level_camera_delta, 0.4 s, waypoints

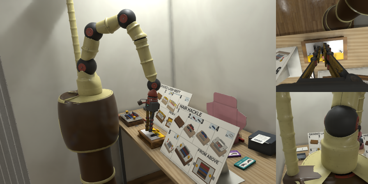R 24 573 1283, -17 98 -7, -35 1 94, 10. Base. Camera 662, -2 25 97, 100 9 0

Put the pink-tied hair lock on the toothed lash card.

R500504500500500500490 B500500500
